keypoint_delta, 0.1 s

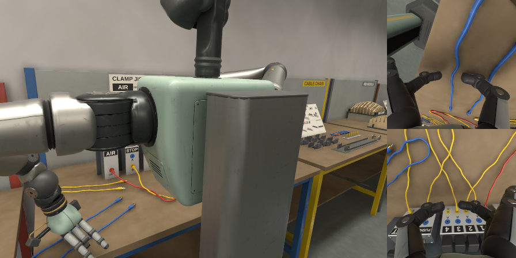R 80 348 1128, -4 100 6, -82 0 -57, 24, tips 0 -22 129, 23 101 130, 0 20 131, -23 101 131. L -327 519 569, 25 95 16, -86 14 50, 34, tips 0 27 129, 23 -102 129, 0 -25 131, -23 -103 129. Base. Camera 527, 1 25 97, 100 -4 0

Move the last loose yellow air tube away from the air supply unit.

R500500500504500502496500497t500500500i500502499m500500500r500502499 L499479503496502501503501495t500500500i500500500m500500500r500500500 B500500500
